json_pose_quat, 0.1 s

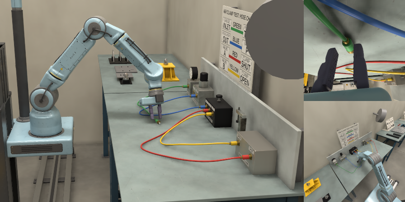R 570 -176 889, 8 -40 -92, 98 20 -1, 27. Base. Camera 248 -1956 1519, 15 94 -30, 99 -16 2
{"arm": {"position": [0.570, -0.176, 0.889], "rotation": [0.158, 0.617, 0.760, -0.132], "gripper": 0.027}, "base": [0.000, 0.000, 0.000]}

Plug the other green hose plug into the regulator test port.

{"arm": {"position": [0.571, -0.182, 0.876]}}
